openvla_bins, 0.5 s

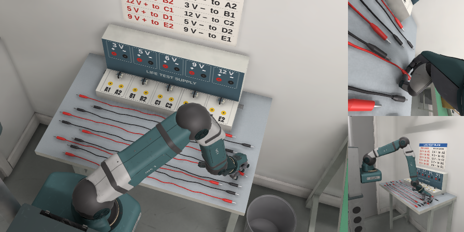R 253 221 1680, 27 68 68, 60 -67 44, 0, tips 18 36 105, 19 57 106, 7 44 71. Base. Camera 1517, 0 -55 -83

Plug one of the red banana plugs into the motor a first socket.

128 127 127 128 128 128 1 128 129 128 128 127 128 128 128 124 128 128 128
